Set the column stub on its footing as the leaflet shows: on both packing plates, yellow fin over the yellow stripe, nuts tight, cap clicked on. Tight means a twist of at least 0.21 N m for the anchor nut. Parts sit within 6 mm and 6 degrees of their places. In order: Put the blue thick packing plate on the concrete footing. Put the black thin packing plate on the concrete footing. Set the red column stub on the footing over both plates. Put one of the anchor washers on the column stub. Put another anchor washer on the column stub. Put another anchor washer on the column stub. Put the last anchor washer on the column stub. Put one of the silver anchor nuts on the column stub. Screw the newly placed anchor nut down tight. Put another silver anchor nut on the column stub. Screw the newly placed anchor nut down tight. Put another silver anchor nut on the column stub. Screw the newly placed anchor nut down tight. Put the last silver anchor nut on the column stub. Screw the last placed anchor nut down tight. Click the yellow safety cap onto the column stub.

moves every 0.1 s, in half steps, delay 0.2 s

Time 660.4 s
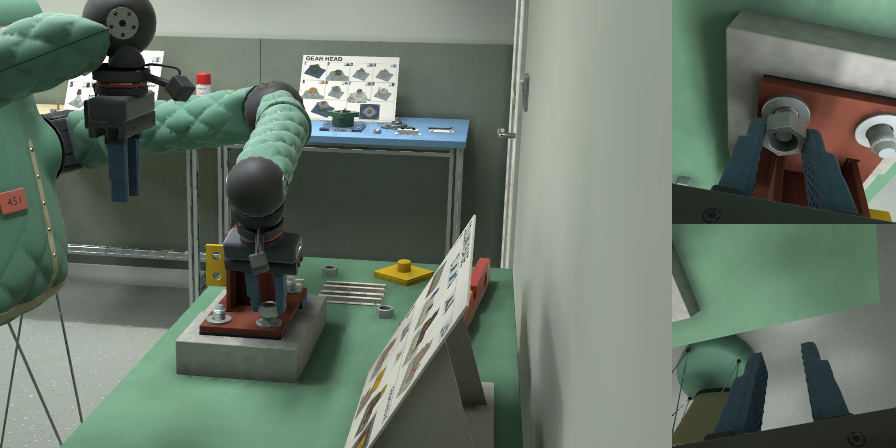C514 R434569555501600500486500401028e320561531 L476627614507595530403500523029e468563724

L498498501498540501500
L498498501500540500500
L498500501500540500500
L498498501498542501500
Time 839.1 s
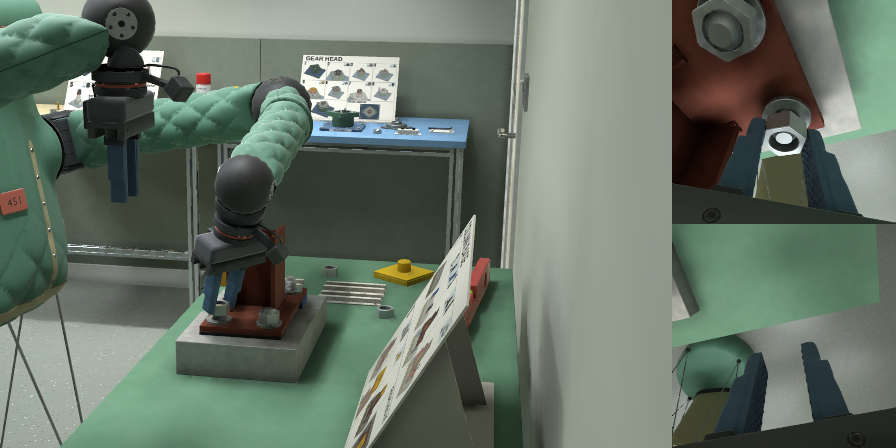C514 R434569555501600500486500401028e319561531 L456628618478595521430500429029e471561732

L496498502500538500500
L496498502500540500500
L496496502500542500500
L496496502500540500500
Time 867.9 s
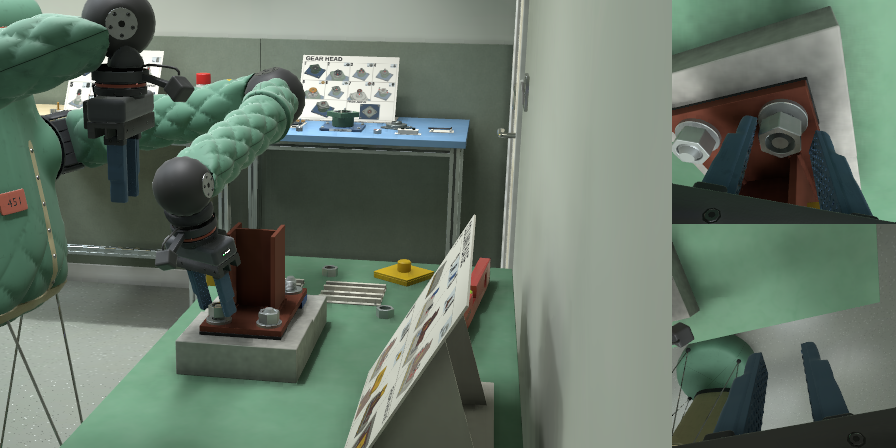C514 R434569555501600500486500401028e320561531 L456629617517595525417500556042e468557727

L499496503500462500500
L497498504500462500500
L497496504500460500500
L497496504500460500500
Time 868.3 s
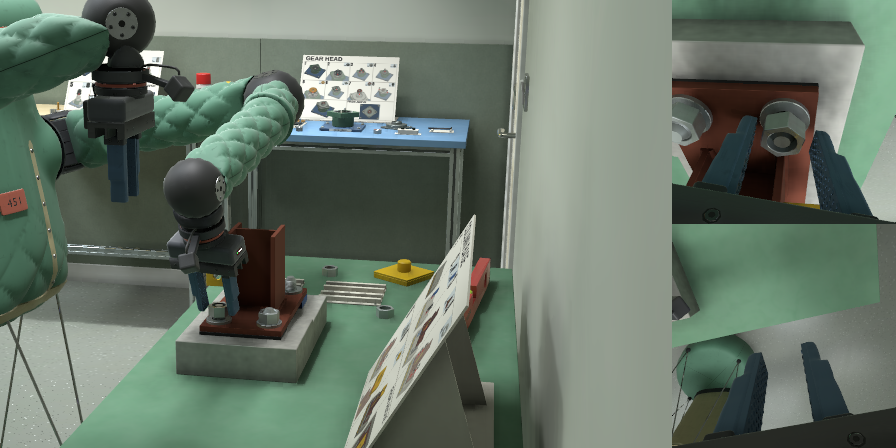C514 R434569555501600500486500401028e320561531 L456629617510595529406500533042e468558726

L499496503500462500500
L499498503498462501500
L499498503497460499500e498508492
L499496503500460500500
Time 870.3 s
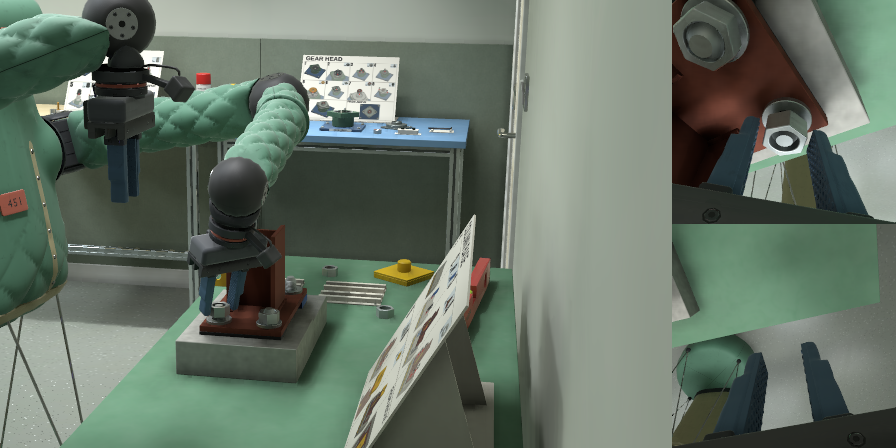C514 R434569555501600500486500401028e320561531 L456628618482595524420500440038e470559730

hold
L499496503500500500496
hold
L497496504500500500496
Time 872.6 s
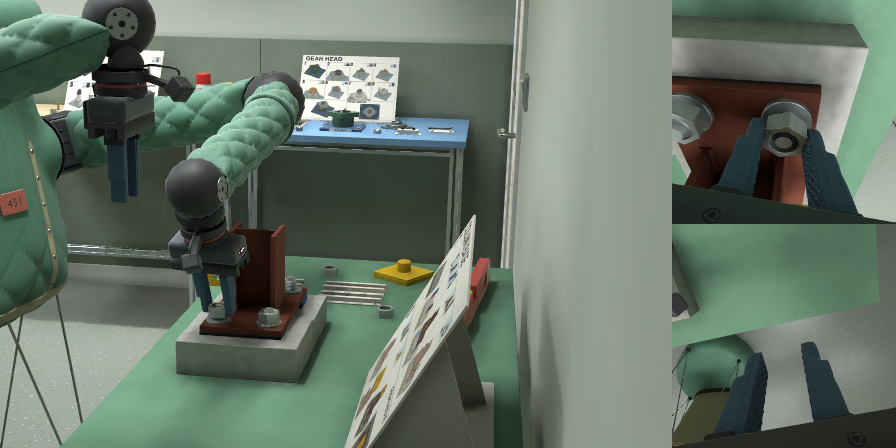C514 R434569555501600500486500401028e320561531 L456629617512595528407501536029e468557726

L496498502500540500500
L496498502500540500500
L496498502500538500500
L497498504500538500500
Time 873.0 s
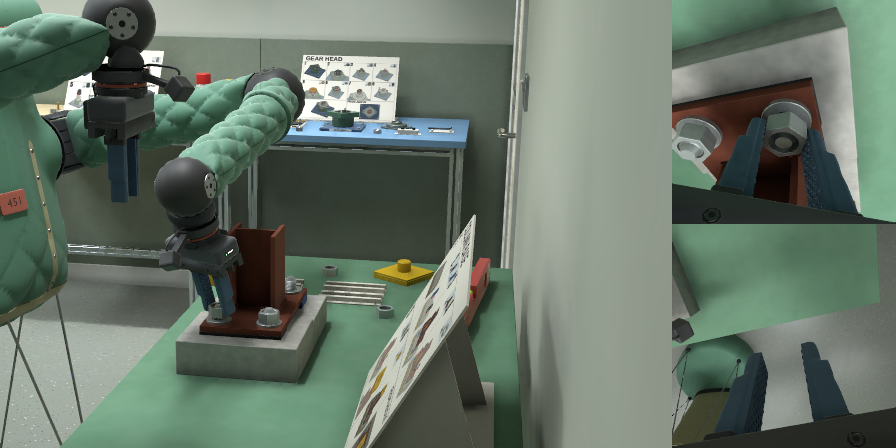C514 R434569555501600500486500401028e320561531 L457629617520595523422501562029e468556728

L497498504500538500500
L497498504502538499500
L497498504502540499500
L495498503500540500500
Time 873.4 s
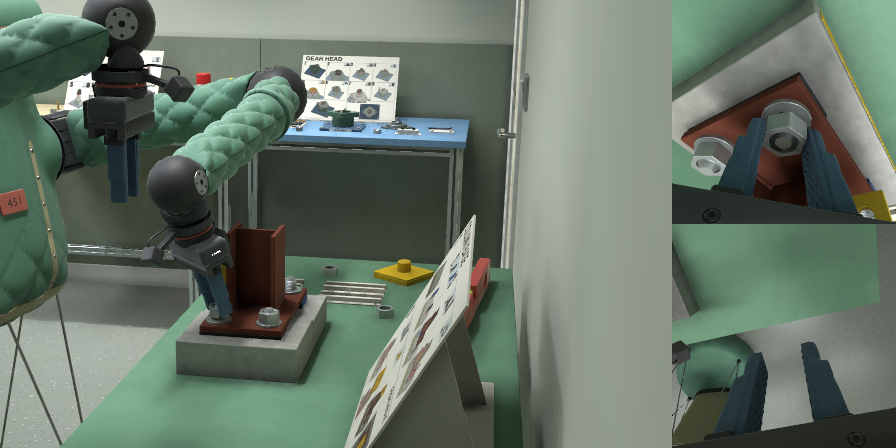C514 R434569555501600500486500401028e320561531 L456629617526595517443501582029e469556730

L495498503501538502500
L496498505501538502500
L496498505501536502500
L496498505501524502500
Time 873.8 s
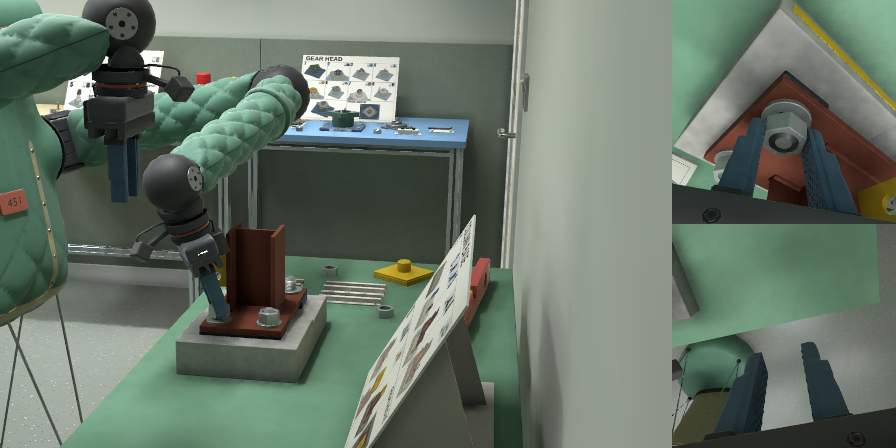C514 R434569555501600500486500401028e320561531 L456629616530595509470501595029e470556734

hold
hold
L499496503500500500500
hold
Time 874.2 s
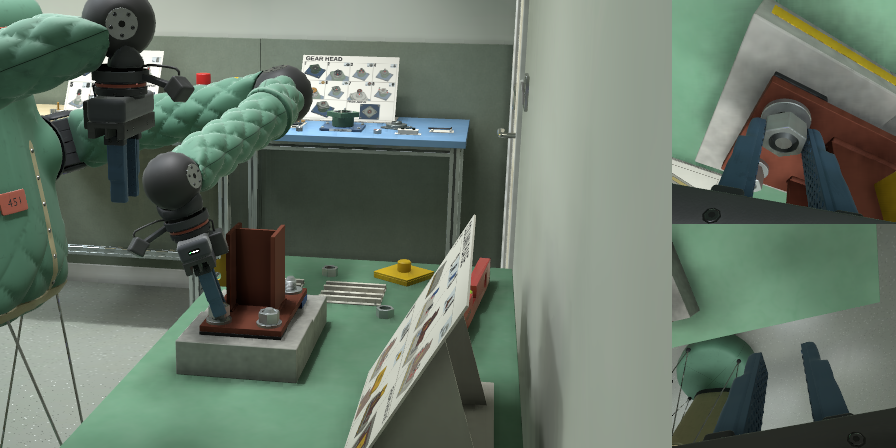C514 R434569555501600500486500401028e319561531 L456629616531595503487501599029e472556736

hold
hold
L499496503500500500515
L499496503500500500513
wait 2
L497498504500498500500
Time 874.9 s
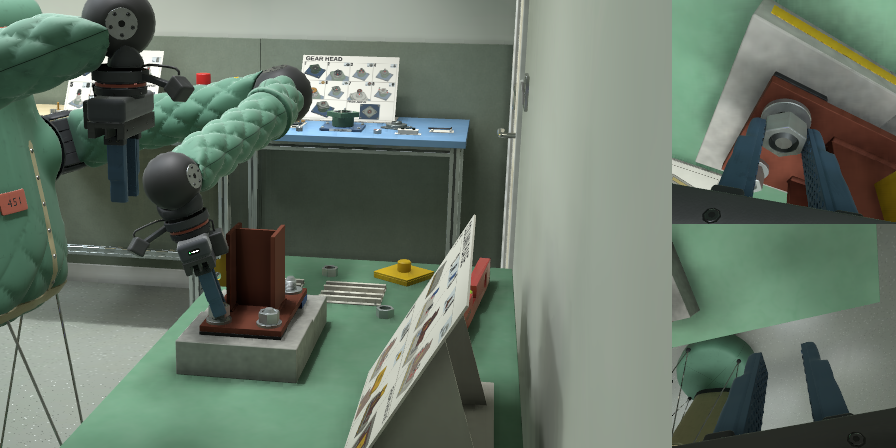C514 R434569555501600500486500401028e320561531 L456629616531595503488501599038e472556736

L496498505500484500500
L495498503500470500500
L496498502500462500500
L496498502500460500500
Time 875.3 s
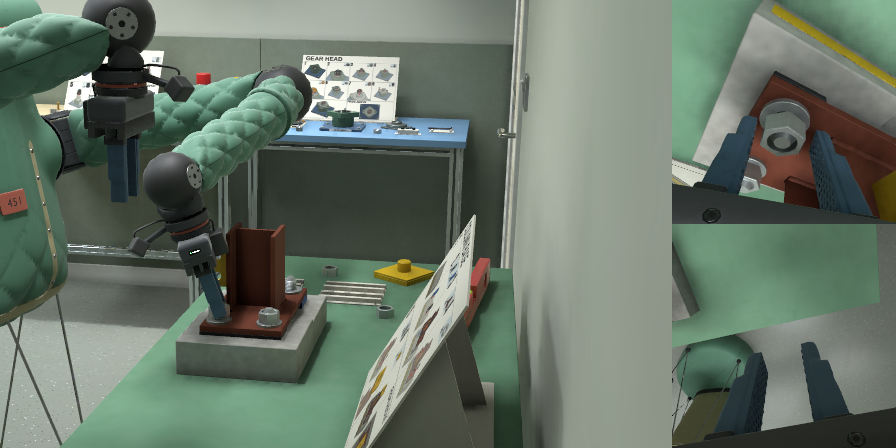C514 R434569555501600500486500401028e320561531 L456629617531595505483501599042e471556736

L497496504500460500500
L498496505500460500500
L498496505500460500500
L499496503500462500500
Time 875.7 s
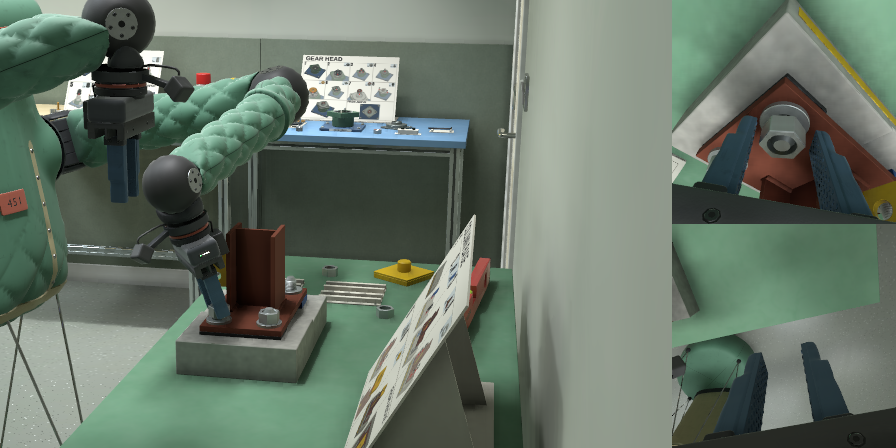C514 R434569555501600500486500401028e320561531 L456629617528595514455500590042e470556732

L498498501500460500500
L498498501500460500500
L497498504498460501500
L500496504498460501500
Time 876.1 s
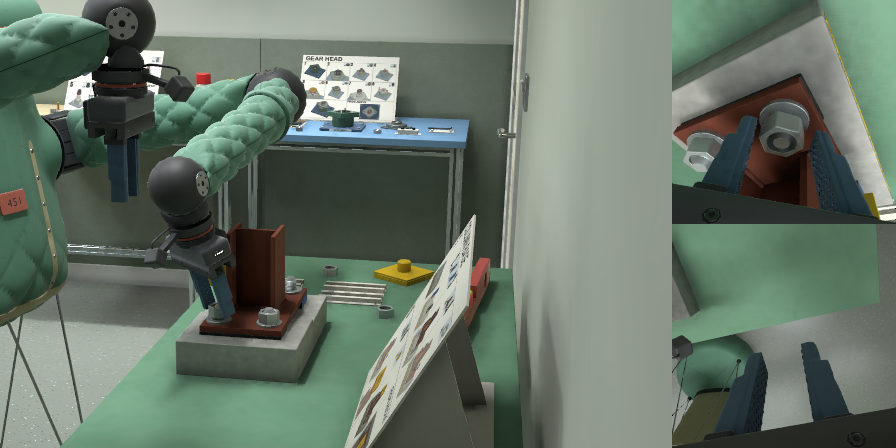C514 R434569555501600500486500401028e320561531 L456629617523595521431500572042e469557729

L500496504500460500500
L498496501500460500500
L496496502500462500500
L496496505500462500500
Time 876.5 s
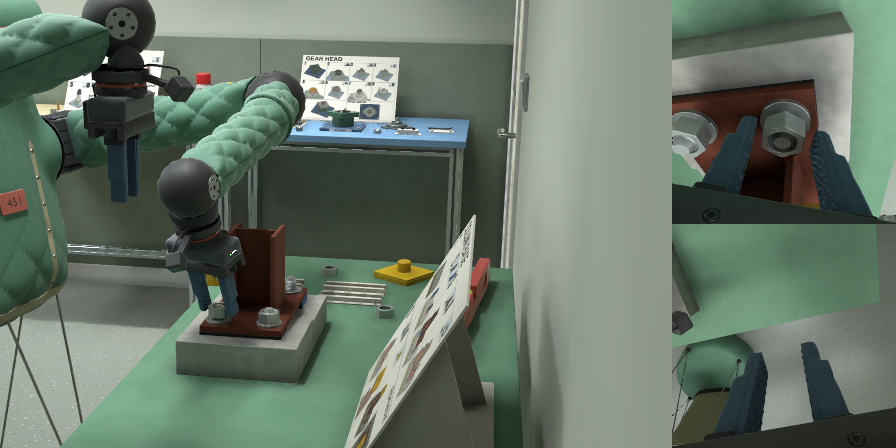C514 R434569555501600500486500401028e320561531 L456629617515595527412500548042e468558727

L497496504499460498500
L499496503499460498500
L499496503500462500500
L498498501498460501500
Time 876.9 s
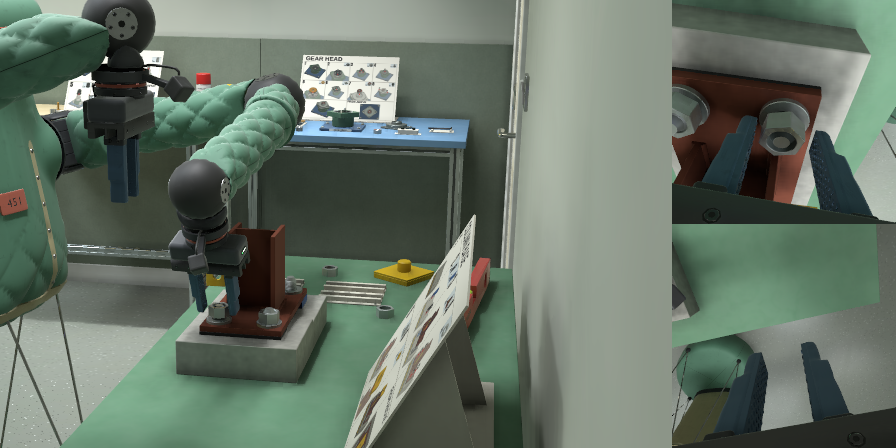C514 R434569555501600500486500401028e320561531 L456629617506595530401501517042e468559726

L498498501498460501500e498510492
L499498503500460500500
L497496504500460500500
L497496504500462500500
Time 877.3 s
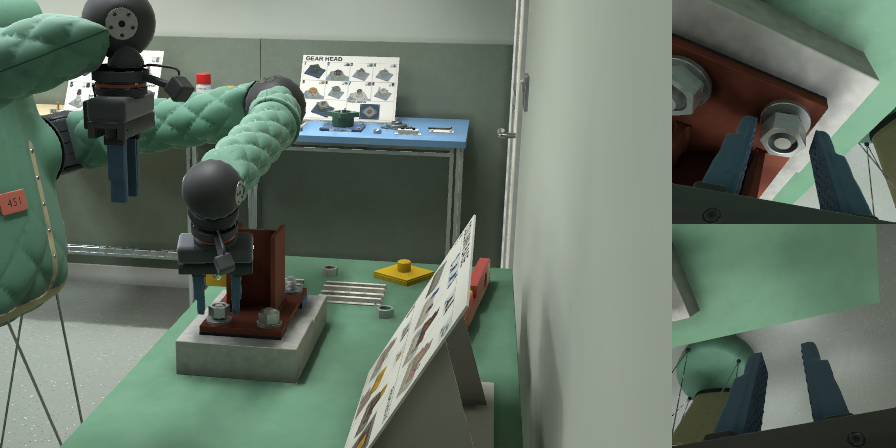C514 R434569555501600500486500401028e320561531 L456629617498595530400500491042e469560726

L499498503500462500500
L499498503500460500500
L499498503498460501500
L499496503498460501500
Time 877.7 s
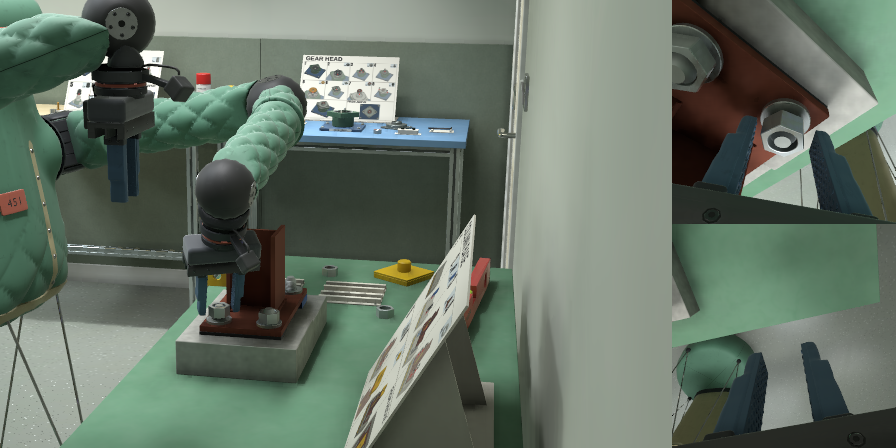C514 R434569555501600500486500401028e320561531 L456629617489595528407500463042e469560728

L499496503500472500500
hold
hold
L496496502500504500496
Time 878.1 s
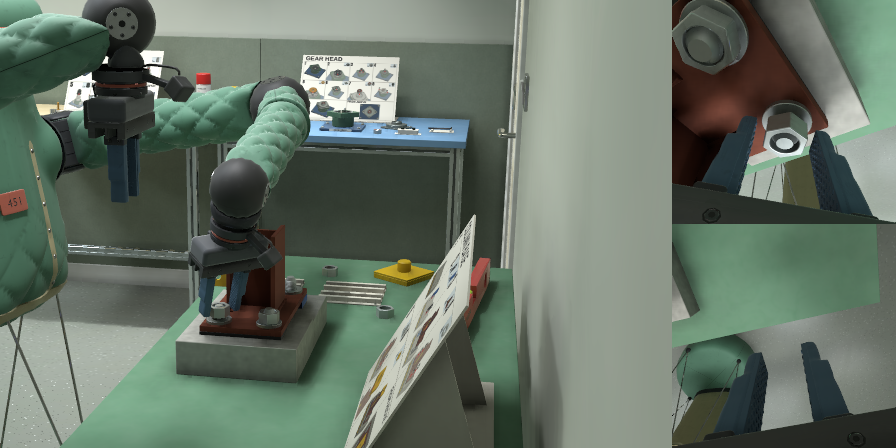C514 R434569555501600500486500401028e320561531 L456629618482595524420500439042e471561730

L496496502500506500500
hold
L497498504500502500496
hold
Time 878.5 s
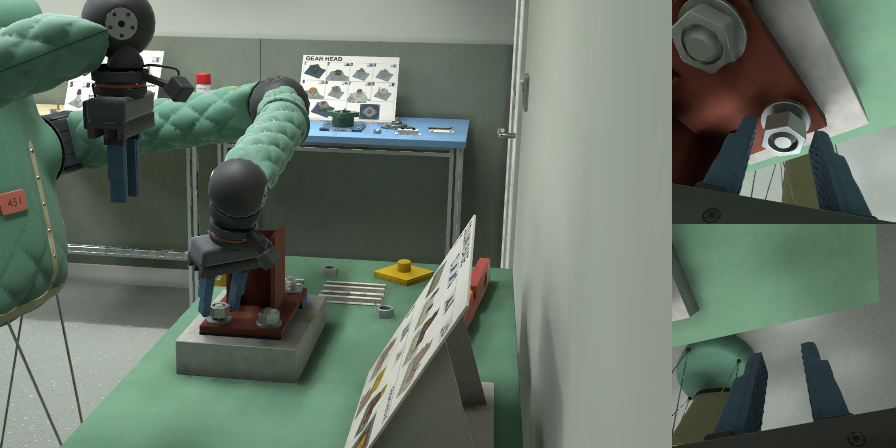C514 R434569555501600500486500401028e319561531 L456629617482595525420500441038e470561730

L499498503500500500496
L499496503
L496496502497500499496
hold
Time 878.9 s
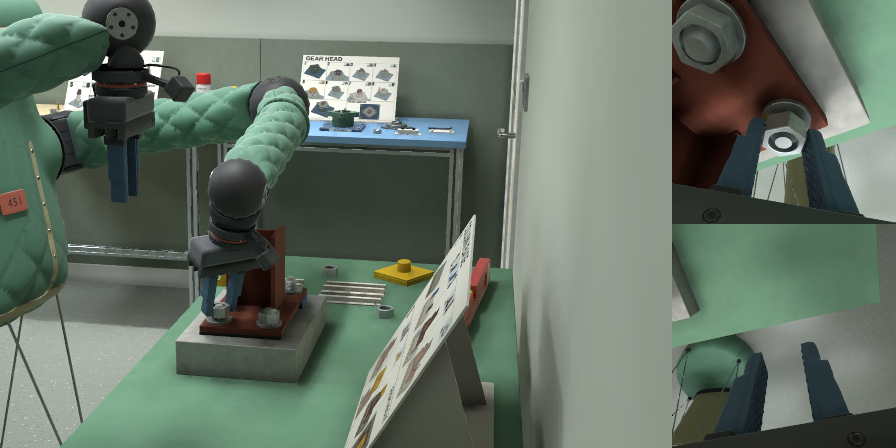C514 R434569555501600500486500401028e320561531 L456629618482595525419500441030e470561730

L496496502500500500496
hold
hold
L497496504500516500500
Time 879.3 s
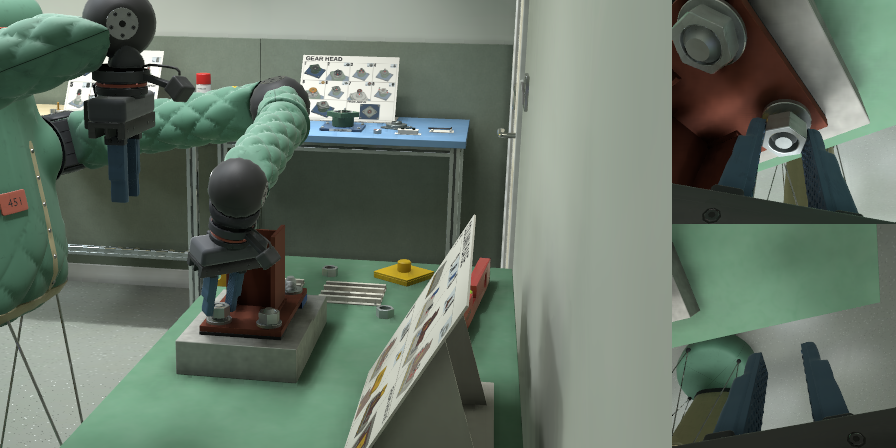C514 R434569555501600500486500401028e320561531 L456629618482595524419500441029e470561730

L497496504500532500500
L497496504500540500500
L496496502500540500500
L496496502500540500500
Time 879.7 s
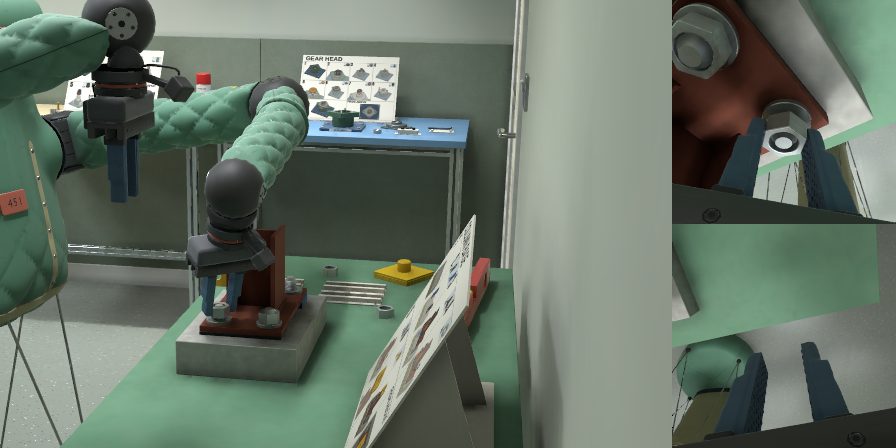C514 R434569555501600500486500401028e319561531 L456629617485595526413500451029e470561729

L496496502500540500500
L497496504500540500500
L497496504500540500500
L497496504500540500500
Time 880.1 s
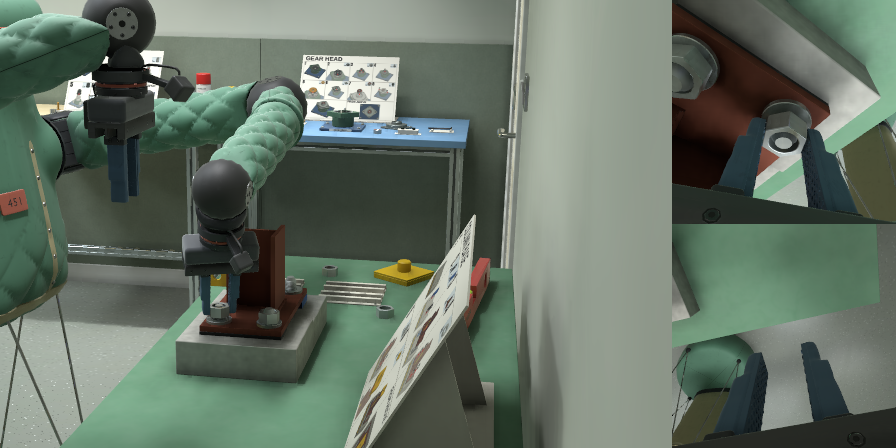C514 R434569555501600500486500401028e320561531 L456629617494595530402501478029e469560727

L496496502500540500500
L496496502500540500500
L496496502500540500500
L496496502500538500500
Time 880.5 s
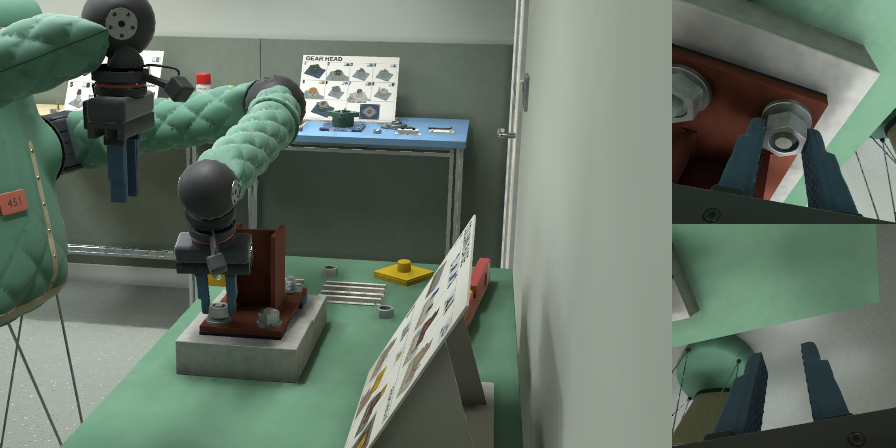C514 R434569555501600500486500401028e320561531 L456629617503595530400501508029e469560726

L496496502500540500500
L496496502500540500500
L496496502500540500500
L495496503500540500500e496498493
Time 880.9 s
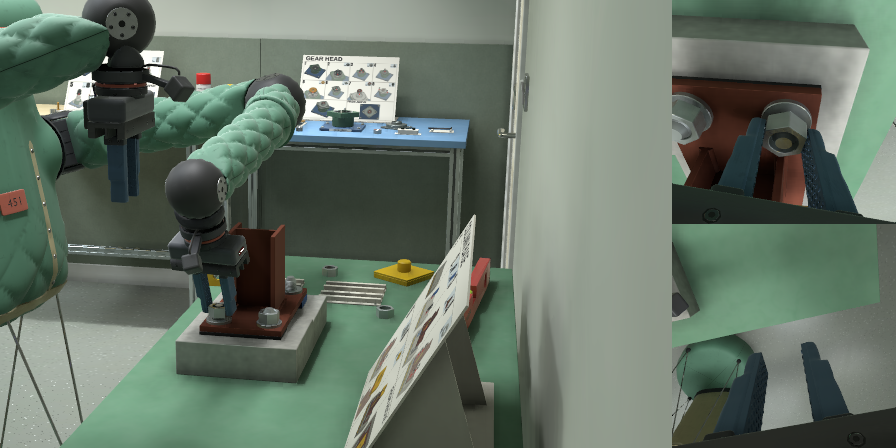C514 R434569555501600500486500401028e320561531 L456629617512595528407501537029e468559727

L495496503501540502500
L495496503501540502500
L495496503500540500500
L495496503502540499500
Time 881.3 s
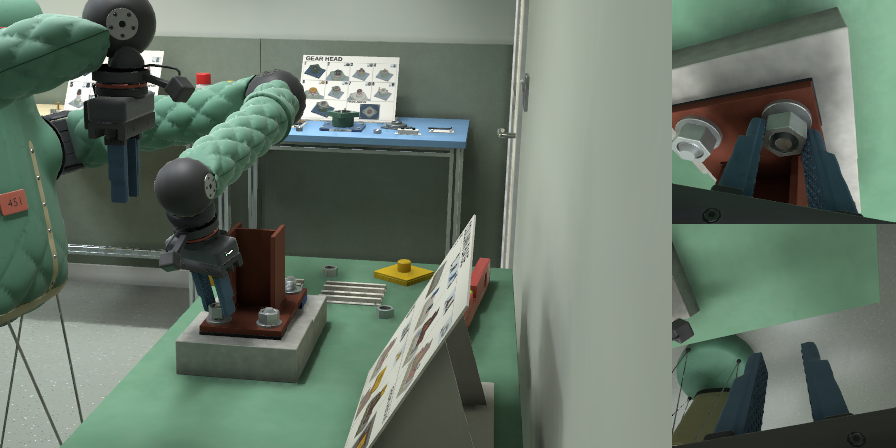C514 R434569555501600500486500401028e320561531 L457629617520595523422501562029e469557728

L495498503503540501500
L493498504501538502500
L494498505501540502500
L494498505501540502500
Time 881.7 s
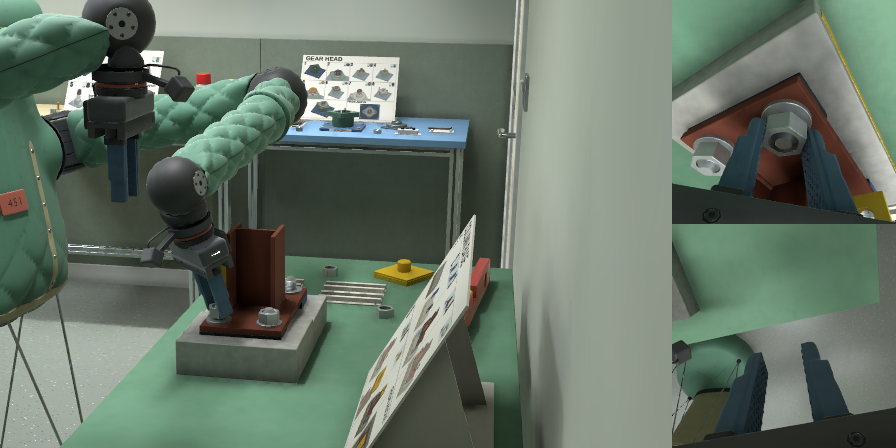C514 R434569555501600500486500401028e319561531 L457629617526595517443501582029e469557730

L494498505501540502500
L493498504501540502500
L493498504501536502500
L494498505503524501500
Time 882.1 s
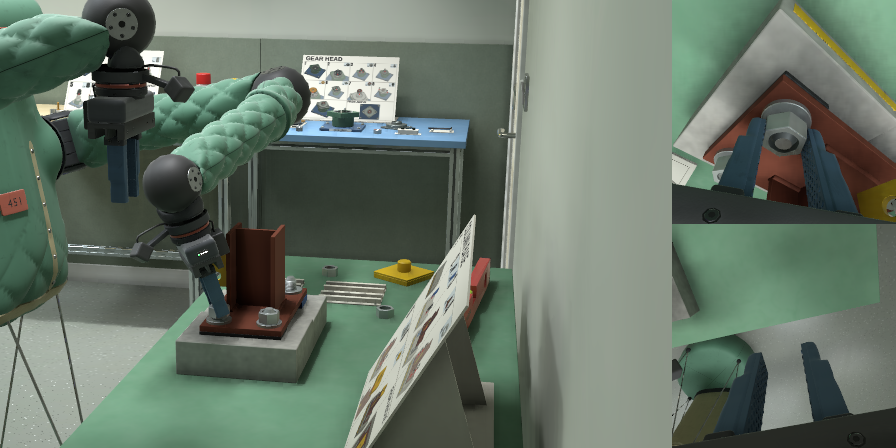C514 R434569555501600500486500401028e319561531 L456629616530595509470501595029e471556734

hold
L492498506501502502500
hold
L499496503500500500500
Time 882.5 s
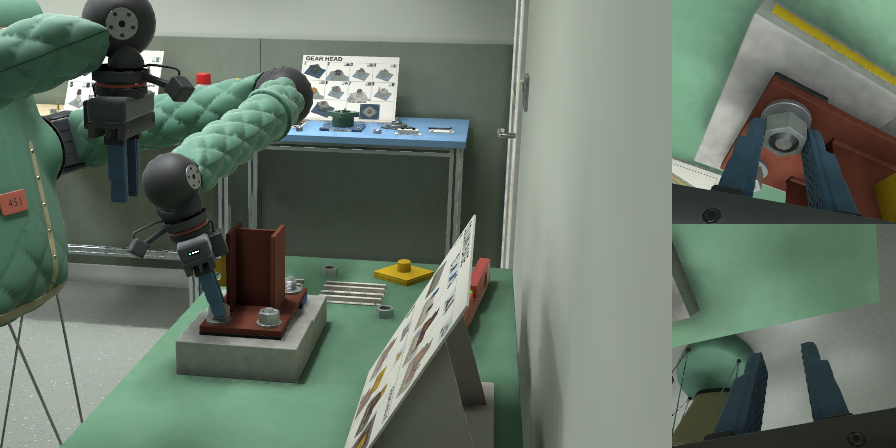C514 R434569555501600500486500401028e319561531 L456629616532595504487501599029e472557736

hold
hold
hold
L499498503
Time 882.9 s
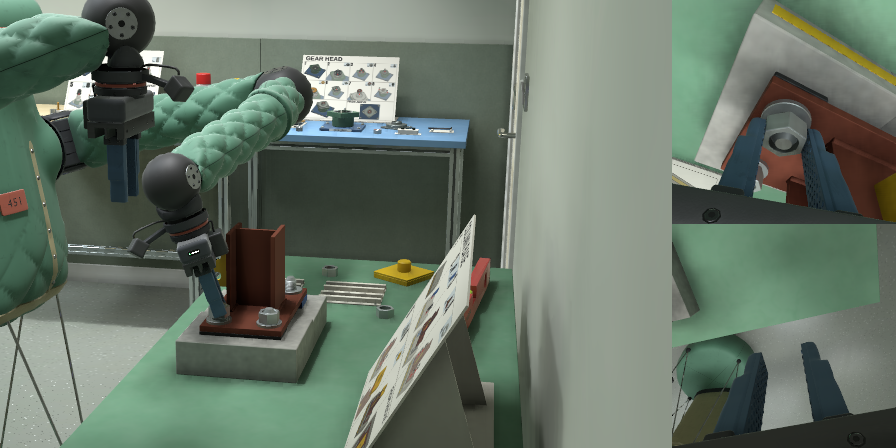C514 R434569555501600500486500401028e319561531 L456629616532595503487501599029e472557736

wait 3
L499498503500500500515
L499498503500500500513
hold
hold
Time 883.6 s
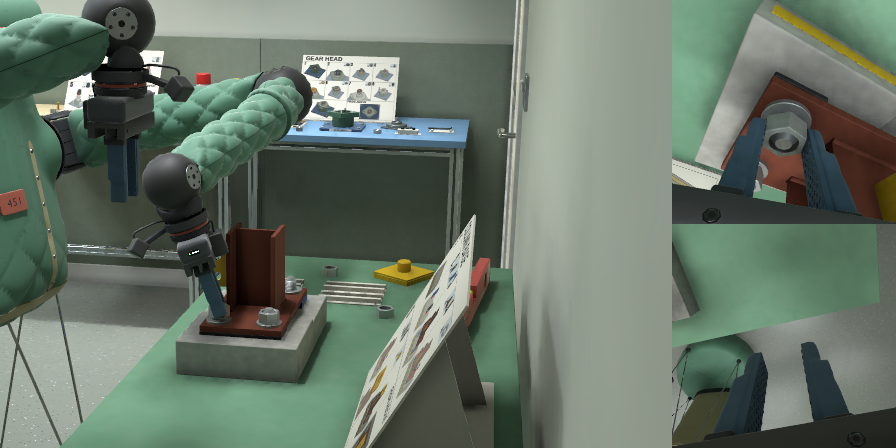C514 R434569555501600500486500401028e320561531 L456629616532595503487501599033e472557736

hold
L497496504501490502500
L494496505501474502500
L493496504500462500500
L495496503500460500500
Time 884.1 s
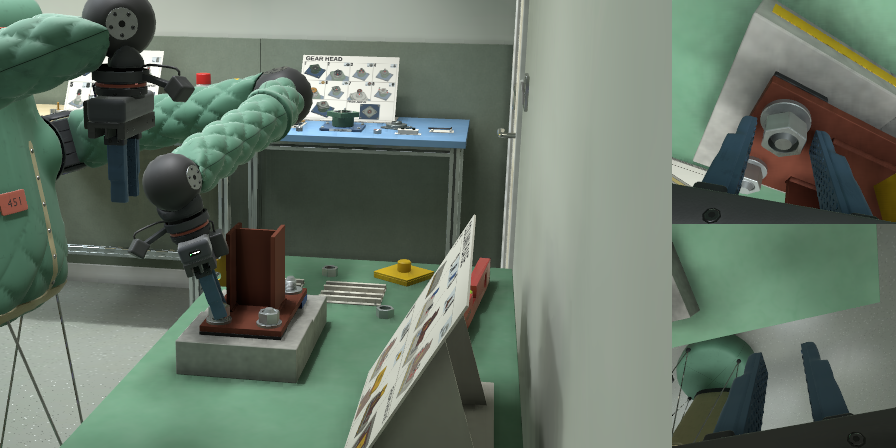C514 R434569555501600500486500401028e320561531 L456629616531595505484500599042e472557736

L496496502500460500500
L499496503500460500500
L498498505500460500500
L497498504498460501500
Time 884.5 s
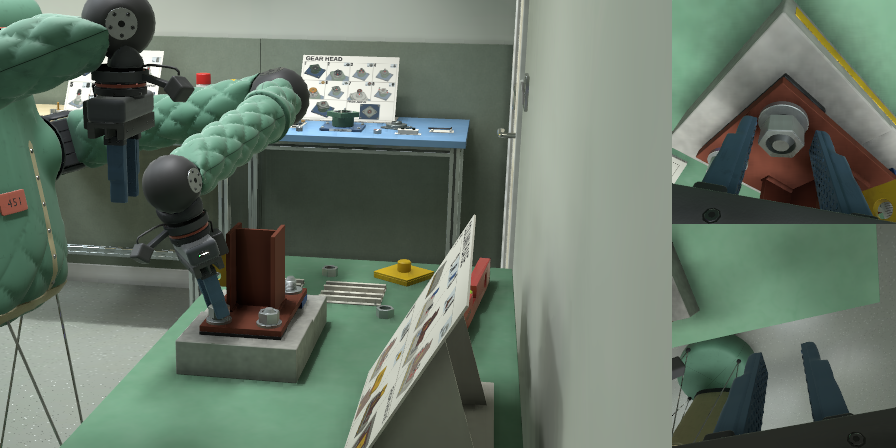C514 R434569555501600500486500401028e320561531 L456629617528595513457500590042e470557732

L499496503499460498500
L499496503500462500500
L498496501500462500500
L497496504500460500500
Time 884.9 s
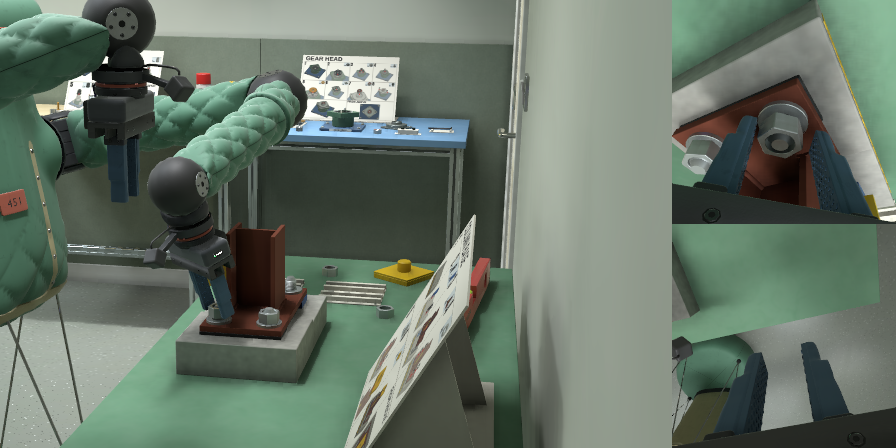C514 R434569555501600500486500401028e320561531 L456629617523595521432500573042e469558729

L499496503500460500500
L497496504500460500500
L497496504500460500500
L496496502497460499500
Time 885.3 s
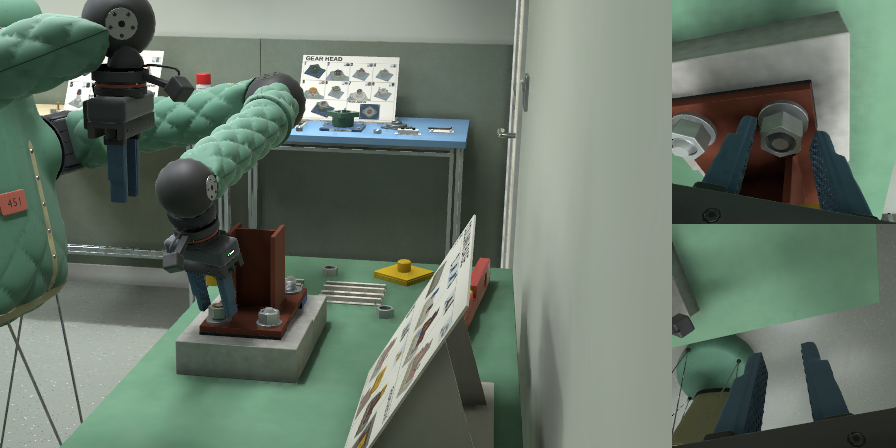C514 R434569555501600500486500401028e320561531 L456629617516595527414500550042e469559727

L498496501497460499500
L499496503500460500500
L499498503500462500500
L499498503500460500500
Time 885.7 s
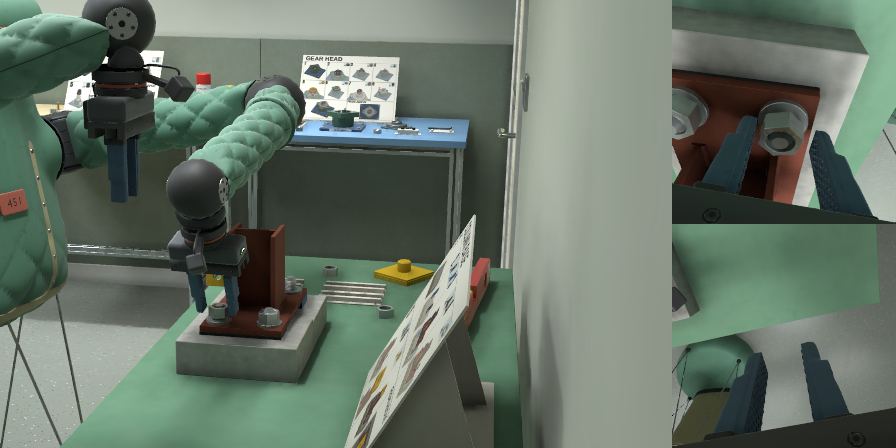C514 R434569555501600500486500401028e320561531 L456629617507595529402501522042e469560726

L499498503500460500500
L497498504500460500500
L497498504498460501500
L499496503498462501500e499508494
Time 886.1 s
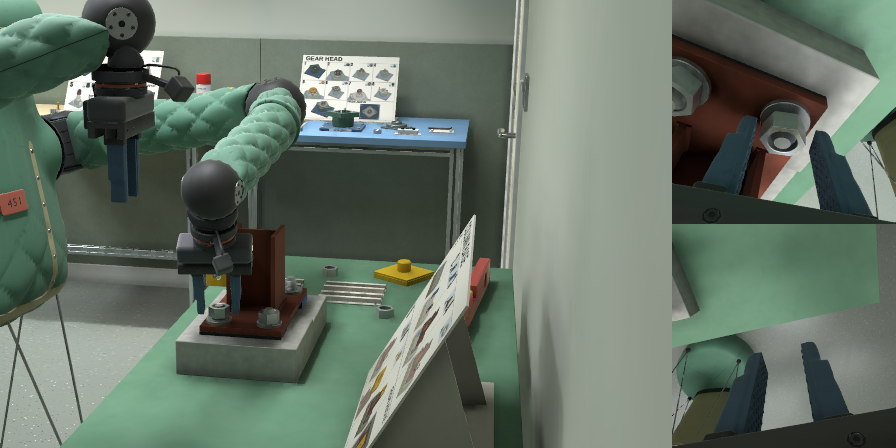C514 R434569555501600500486500401028e320561531 L456629617498595531400501493042e469561726

L499496503500460500500
L499496503500460500500
L497498504500462500500
L497498504500460500500
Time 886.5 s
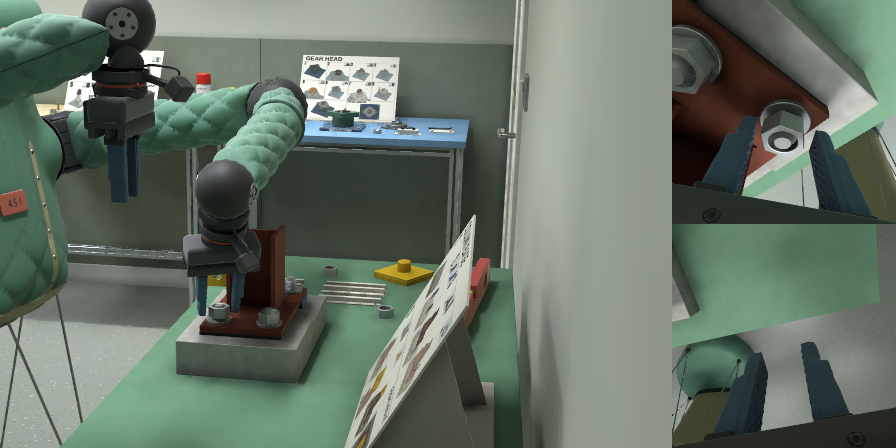C514 R434569555501600500486500401028e320561531 L456629617489595528407500463042e470561728

L499498503500470500500
hold
hold
L496496502500500500496
